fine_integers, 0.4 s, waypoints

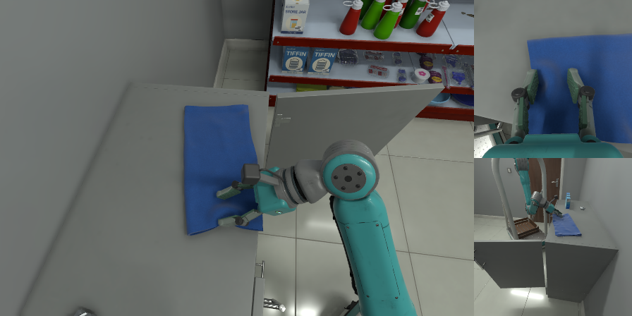R 903 37 922, 44 70 -57, 85 -53 1, 44. Camera 779 86 1369, 39 -26 -88, -61 -79 -4
90310,3666,92230,-21357,-11921,-11217,4394

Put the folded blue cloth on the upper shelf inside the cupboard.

91125,3163,91916,-21416,-11929,-11114,2475
